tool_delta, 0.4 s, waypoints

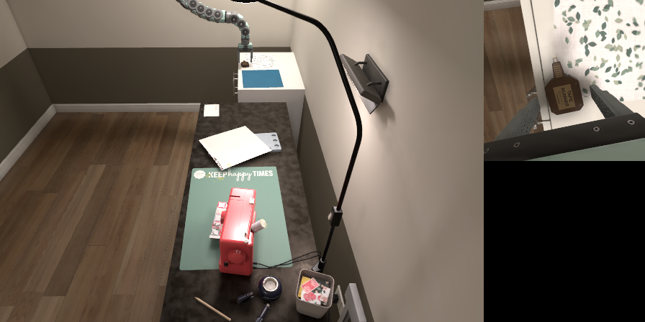R 22 1106 2561, -1 100 0, 99 1 12, 92. Base. Camera 1148, 0 65 76, 100 0 0

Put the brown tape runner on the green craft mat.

R501500526499500499494 B500500500
